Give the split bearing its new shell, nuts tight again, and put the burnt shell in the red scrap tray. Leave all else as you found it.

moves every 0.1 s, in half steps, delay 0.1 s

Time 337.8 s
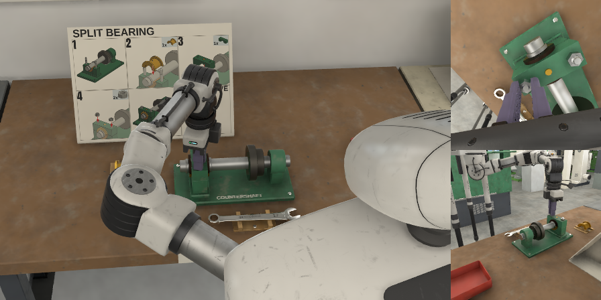C543 R491730484500600500502500600016e469662397

R500500500500384500500e507476498
R498500499500408500515
R498500499500452500510
R500500500500486500500
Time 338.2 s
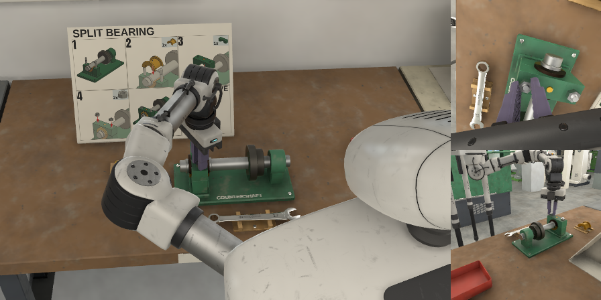C543 R491730484500600500436500577016e470659397

hold
hold
R500500500
R500500500500524500500
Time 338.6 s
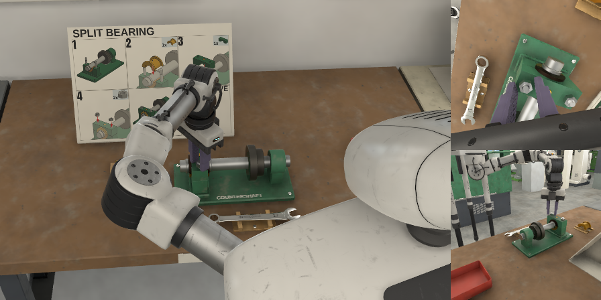C543 R491730484500600500435500576026e470659397

R500500500500566500500e496510499
R500500500500600500500
R500500500500614500500e494520498
R498502499500616500500
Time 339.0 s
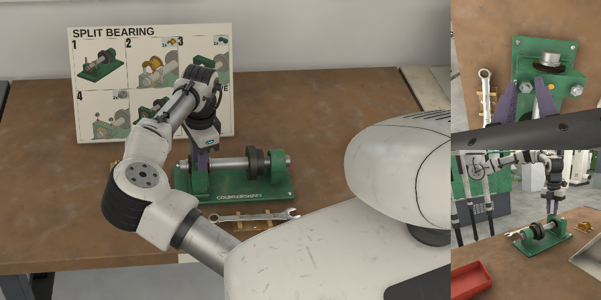C543 R491730484500600500468500595026e469661397

R500500500500616500500e496518499
R500500500500616500500
R500500500500616500500e497514501
R500500500500616500500
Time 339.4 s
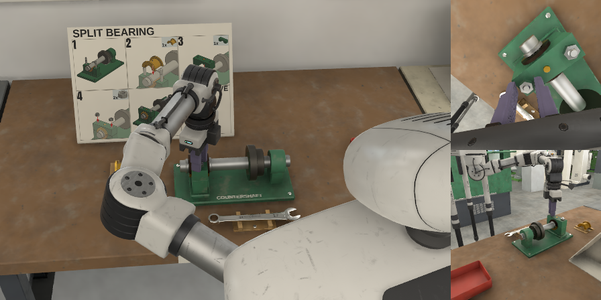C543 R491730484500600500546500589026e468665396

R500500500500616500500e497512501
R500500500500618500500
R500500500500618500500e497512503
R500502500500616500500
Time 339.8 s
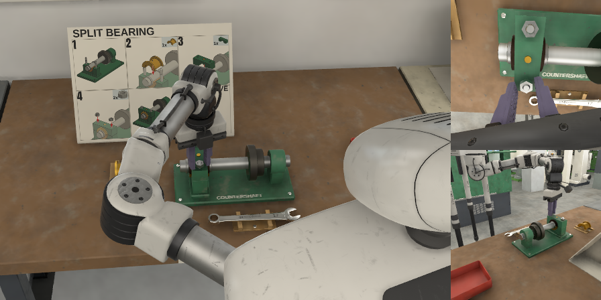C543 R491730484500600500598499518026e467670396

R500500500500616500500e499510502
R500502500500616500500
R500500500499616502500e499510502
R502500501500616500500
